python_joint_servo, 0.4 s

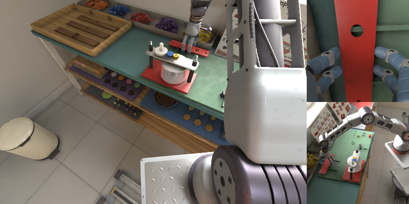R joints 7 55 70 0 55 -152, 998 -85 35, 0 0 -100, -82 57 0, 55, tips 18 -35 147, 18 35 146, -18 35 147, -18 -36 146. Torso joints 355. Head -5 56. Camera 301 184 534, 55 -5 -83, -9 -100 0
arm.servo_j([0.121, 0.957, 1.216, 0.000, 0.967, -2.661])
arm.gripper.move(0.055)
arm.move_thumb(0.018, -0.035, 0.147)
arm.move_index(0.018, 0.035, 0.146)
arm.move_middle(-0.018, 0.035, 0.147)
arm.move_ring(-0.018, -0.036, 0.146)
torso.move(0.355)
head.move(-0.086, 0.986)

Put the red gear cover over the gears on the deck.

arm.gripper.move(0.035)
arm.move_thumb(0.019, -0.016, 0.142)
arm.move_index(0.018, 0.008, 0.139)
arm.move_middle(-0.018, 0.007, 0.139)
arm.move_ring(-0.018, -0.008, 0.139)
